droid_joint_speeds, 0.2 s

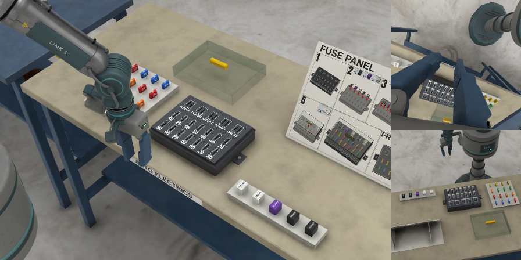R joints 60 23 116 0 42 -59, 263 -410 226, -1 1 -100, 3 100 1, 32. Torso joints 305. Base. Camera -431 -1092 1221, 59 41 -70, 50 -86 -8

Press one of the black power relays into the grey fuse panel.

[0.20, 0.50, -0.64, 0.01, 0.17, -0.06, 0.65, 0.000, 0.000, 0.000, 0.00]
